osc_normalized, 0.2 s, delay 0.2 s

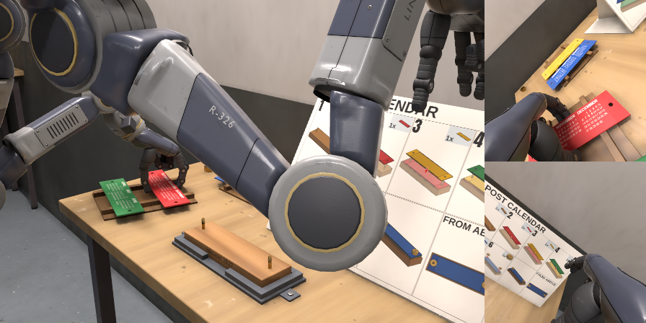R 411 -427 323, 0 0 -100, 100 0 0, 96, tips 15 -12 123, 24 105 124, 6 106 125, -10 40 66, -22 39 60. L 383 197 24, 0 0 -100, -97 25 0, 53, tips 15 -9 124, 24 -78 126, 6 -78 125, -10 -40 65, -21 -39 58. Base. Camera -132 -714 441, 60 73 -33, 77 -63 -1

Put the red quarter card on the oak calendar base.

[0.000, 0.000, 0.000, 0.000, 0.000, 0.000, -1.00, 0.000, 0.000, 0.000, 0.000, 0.000, 0.000, 0.000, 0.000, 0.000, 0.000, 0.000, 0.000, 0.000, 0.000, 0.000, -0.012, -0.050, 0.159, 0.005, 0.004, 0.007, 0.20, 0.000, 0.000, 0.000, 0.000, 0.000, 0.000, 0.000, 0.000, 0.000, 0.000, 0.000, 0.000, -0.002, -0.007, -0.008, 0.000, 0.000, 0.000]
